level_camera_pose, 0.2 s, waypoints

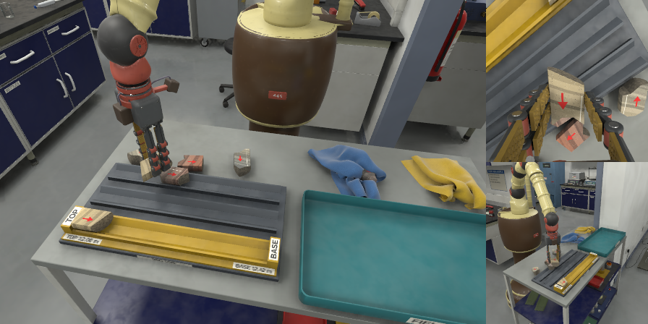R -200 472 527, 1 100 1, -71 0 70, 47. Base. Camera 583, 2 67 74, 100 -3 0
R450618382501600501429500570047 B500500500

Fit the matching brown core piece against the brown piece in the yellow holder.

R446619358501600500487500599037
